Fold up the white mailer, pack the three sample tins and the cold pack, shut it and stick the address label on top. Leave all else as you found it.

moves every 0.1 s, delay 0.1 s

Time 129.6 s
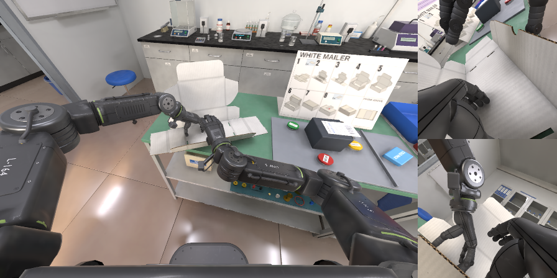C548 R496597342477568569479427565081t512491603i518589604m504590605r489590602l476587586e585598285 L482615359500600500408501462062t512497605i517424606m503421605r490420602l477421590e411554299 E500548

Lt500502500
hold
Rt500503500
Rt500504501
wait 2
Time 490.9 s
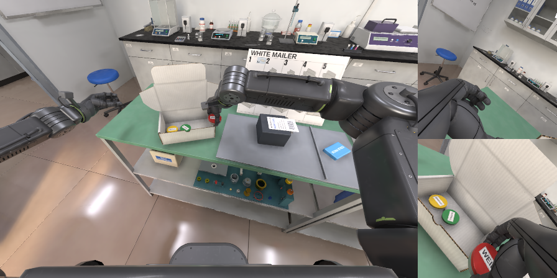C548 R500588353500600499470501595043t512510604i518565605m503566605r490562602l477561591e576543303 L408578366575529559562498422053t513494604i518428605m503428605r490428602l477426592e372556249 E500548

R464513540501511500500
R465527527
R473542515
R484553507e478527504
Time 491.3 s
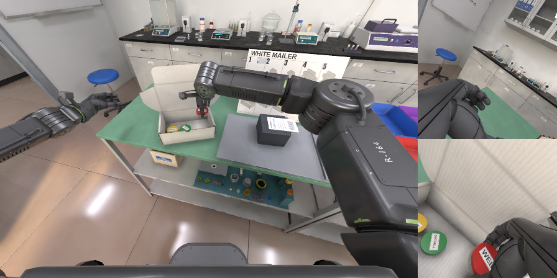C548 R489592365500600499481501598043t512510604i517565605m503566605r490562602l477561591e561546307 L408578365575529559562498422053t513494604i518428605m503428605r490428602l477426592e372556249 E500548

R494554502
R499547500
R501534499
hold
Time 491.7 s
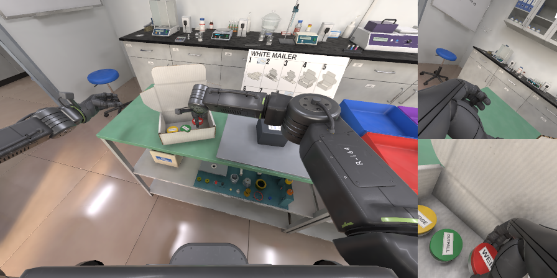C548 R484610367500600500482500598043t512510604i517565605m503566605r490562602l477561591e555556308 L408578365575529559562498422053t513494604i518428605m503428605r490428602l477426592e372556249 E500548

hold
hold
Rt501519497
hold
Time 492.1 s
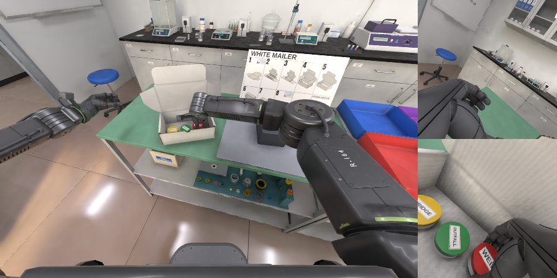C548 R485613367500600500482500598043t512510604i517565605m503566605r490562602l477561591e555557308 L408578365575529559562498422053t513494604i518428605m503428605r490428602l477426592e372556249 E500548

hold
hold
hold
R502499499
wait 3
R501500499
R501501498
R501503498
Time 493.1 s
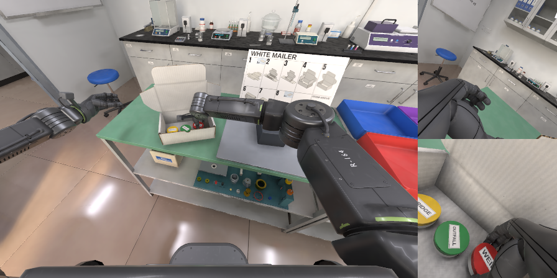C548 R485614368500600500482500598043t512510604i517565605m503566605r490562602l477561591e556558308 L408578365575529559562498422053t513494604i518428605m503428605r490428602l477426592e372556249 E500548

R501504498
R501504498
R501504498
R500504499
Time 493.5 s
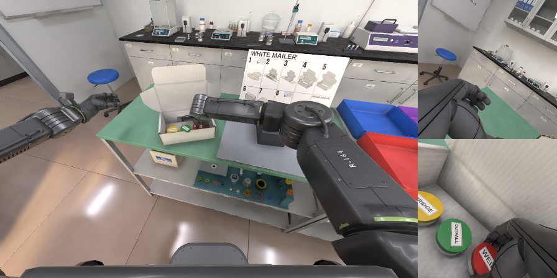C548 R485615367500600500482500598043t512510604i517565605m503566605r490562602l477561591e556559308 L408578365575529559562498422053t513494604i518428605m503428605r490428602l477426592e372556249 E500548

R501505499
R501504499t502519497i500490498
R501503499
R501499499
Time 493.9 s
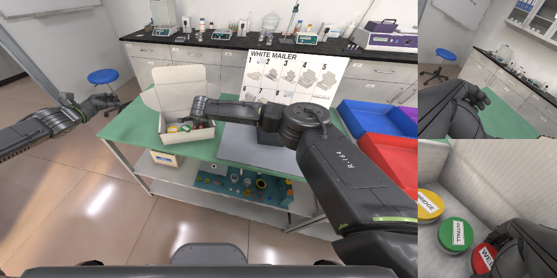C548 R485616367500600500482500598043t513510604i518565605m504566605r490561602l477561591e555559308 L408578366575529559562498422053t513494604i518428605m503428605r490428602l477426592e372556249 E500548

hold
hold
hold
hold
hold
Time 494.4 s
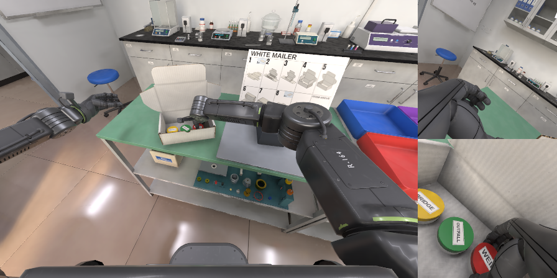C548 R485616367500600500482500598043t513510604i518565605m504566605r490561602l477561591e555559308 L408578366575529559562498422053t513494604i518428605m503428605r490428602l477426592e372556249 E500548

Rt500512499i500494499m500495499r500498500
Rt500503500i500498500m500499500r500499500
Rt500499500i500501500m500501500r500501500l500501500
Rt500499500i500502500m500502500r500502500l500502500
Rt500499500i500502500m500502500r500503500l500503500
